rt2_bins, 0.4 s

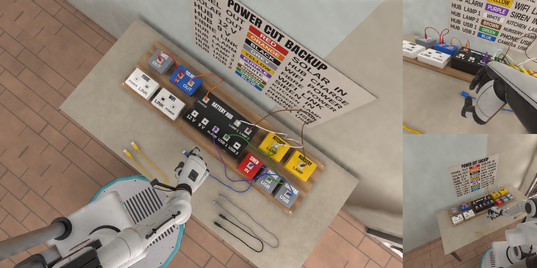R 503 146 49, -4 36 -93, 95 31 8, 11, tips 25 44 154, 25 90 157, 9 62 106, -14 57 94, -30 56 85. Base. Camera 529 49 1277, 7 13 -99, 86 -51 0

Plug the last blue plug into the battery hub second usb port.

0 126 132 128 129 132 127 236 128 128 128 128 128 128 128 128 128 128 128 128 128 128 128 128 128 128
